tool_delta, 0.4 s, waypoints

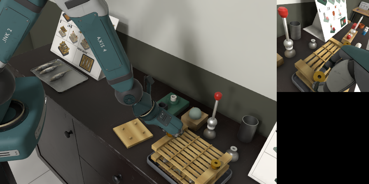R 108 635 639, 13 89 43, 85 13 -51, 12, tips 14 28 124, 15 66 125, 6 45 63. Base. Camera 1597, 0 60 80, 100 -1 0

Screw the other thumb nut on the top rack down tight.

R499500500494517512488t502513496i501490497m500500500 B500500500
